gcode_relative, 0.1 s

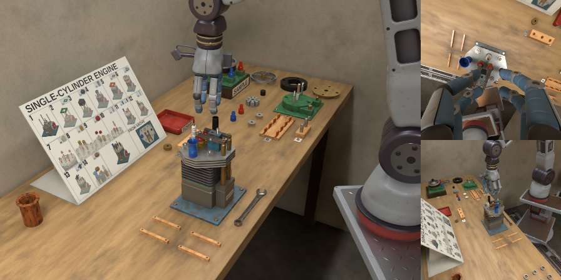R 707 -208 284, 2 -1 -100, -22 -98 0, 32, tips 18 -25 146, 18 23 145, -18 23 146, -18 -23 146. Base. Camera 755 753 761, -5 -85 -52, -100 6 0

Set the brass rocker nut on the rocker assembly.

G91 G1 X8.4 Y-16.0 Z-8.4 A-0.4 B0.4 C10.2 S38.1
